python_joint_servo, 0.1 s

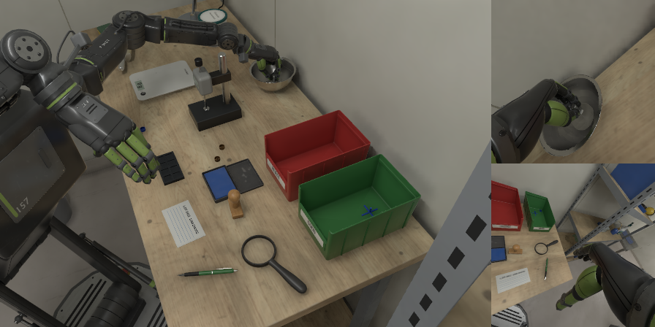R joints 141 14 -89 102 -76 92 -92, 360 32 1256, 0 0 -100, 100 0 0, 96, tips 15 -12 123, 21 106 124, 4 106 125, -13 107 122, -28 104 102. L joints 84 98 -98 71 82 -31 17, 381 759 942, 15 11 -98, -79 -58 -18, 0, tips 15 -42 124, 25 -59 127, 6 -52 123, -10 -43 56, -22 -42 51. Torso joints 422. Camera 757 -324 1754, -28 61 -74, 93 37 -5
right.servo_j([2.456, 0.253, -1.553, 1.777, -1.327, 1.598, -1.610])
right.gripper.move(0.096)
right.move_thumb(0.015, -0.012, 0.123)
right.move_index(0.021, 0.106, 0.124)
right.move_middle(0.004, 0.106, 0.125)
right.move_ring(-0.013, 0.107, 0.122)
right.move_little(-0.028, 0.104, 0.102)
left.servo_j([1.464, 1.713, -1.705, 1.247, 1.432, -0.533, 0.305])
left.gripper.move(0.000)
left.move_thumb(0.015, -0.042, 0.124)
left.move_index(0.025, -0.059, 0.127)
left.move_middle(0.006, -0.052, 0.123)
left.move_ring(-0.010, -0.043, 0.056)
left.move_little(-0.022, -0.042, 0.051)
torso.move(0.422)

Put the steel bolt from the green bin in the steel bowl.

right.servo_j([2.456, 0.254, -1.553, 1.778, -1.327, 1.598, -1.610])
left.servo_j([1.449, 1.706, -1.725, 1.240, 1.437, -0.500, 0.315])
left.move_thumb(0.015, -0.048, 0.122)
left.move_index(0.023, -0.050, 0.124)
left.move_ring(-0.010, -0.044, 0.056)
